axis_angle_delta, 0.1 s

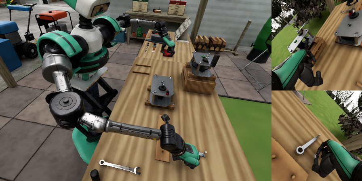R 665 -300 871, 0 0 -100, 92 39 0, 7, tips 17 31 106, 18 62 108, 6 44 67, -10 42 60, -21 40 54. L 445 375 1023, 0 0 -100, -94 34 0, 21, tips 17 -22 107, 17 -72 108, 6 -44 74, -10 -40 66, -22 -39 59. Base. Camera 547 -632 1447, -24 74 -62, 94 35 5

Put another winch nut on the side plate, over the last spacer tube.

right position: 0.0 0.0 0.4; gripper: 0.3; thumb: 0.0 0.1 -0.1; index: 0.0 -0.4 -0.2; middle: 0.0 0.0 0.0; ring: 0.0 0.0 0.1; little: 0.0 0.0 0.0
left position: 0.0 0.0 0.0; gripper: 2.1; thumb: 0.0 0.0 0.0; index: 0.0 0.1 0.0; middle: 0.0 0.0 0.0; ring: 0.0 0.0 0.0; little: 0.0 0.0 -0.1
base: 0.0 0.0 0.0
